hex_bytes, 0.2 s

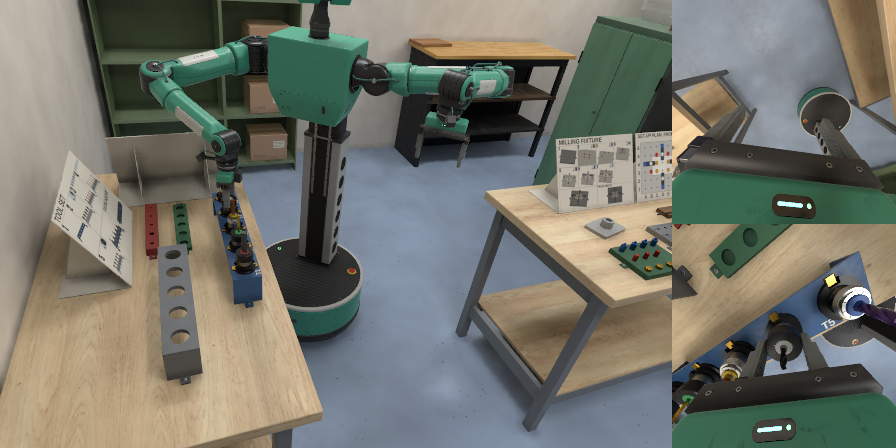R -292 810 1304, 0 100 -1, 6 0 100, 49. L 343 536 1176, 0 100 0, -93 0 36, 110. Base. Camera 960, 5 56 83, 100 -9 0

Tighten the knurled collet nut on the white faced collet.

8008008008027FAD32A4B804802800800800800000800800800
